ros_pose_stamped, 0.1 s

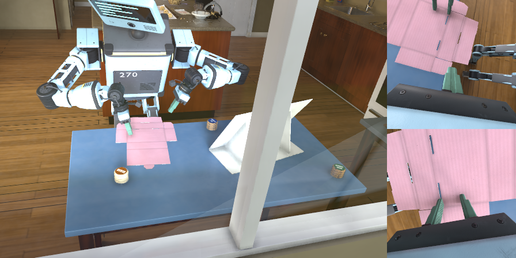R 436 -76 16, 1 26 -97, 100 0 1, 40. L 366 138 76, 0 -50 -86, -100 0 0, 0. Base. Camera 1790 -167 882, -81 25 -53, 24 97 8
right_pose: {position: {x: 0.4356, y: -0.0756, z: 0.0161}, orientation: {x: -0.700, y: -0.702, z: -0.096, w: 0.090}}
right_gripper: {position: 0.0396}
left_pose: {position: {x: 0.3660, y: 0.1380, z: 0.0762}, orientation: {x: 0.683, y: -0.682, z: 0.185, w: 0.182}}
left_gripper: {position: 0.0000}
base: {forward: 0.0000, left: 0.0000, turn_left: 0.000}

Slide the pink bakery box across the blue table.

right_pose: {position: {x: 0.4340, y: -0.0760, z: 0.0112}, orientation: {x: -0.699, y: -0.703, z: -0.093, w: 0.090}}
right_gripper: {position: 0.0400}
left_pose: {position: {x: 0.3661, y: 0.1380, z: 0.0762}, orientation: {x: 0.684, y: -0.682, z: 0.185, w: 0.181}}
